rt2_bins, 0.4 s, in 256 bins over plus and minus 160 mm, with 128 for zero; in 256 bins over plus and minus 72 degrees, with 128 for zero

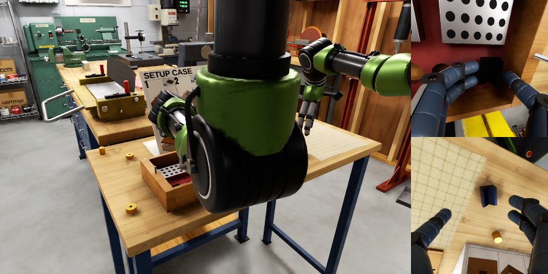R 631 -88 94, -11 7 -99, -83 55 13, 80, tips 0 -49 145, 12 48 147, -12 48 147. L 461 214 42, 16 -26 -95, 48 -82 30, 33, tips 0 41 145, 12 -9 146, -12 -9 146. Base. Camera -178 260 427, 91 -2 -41, -2 -100 0

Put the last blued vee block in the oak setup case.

0 128 128 128 128 128 128 92 128 128 128 128 128 128 128 128 128 127 127 135 128 128 128 188 128 128 128 128 128 128 128 128 128 128 128 128
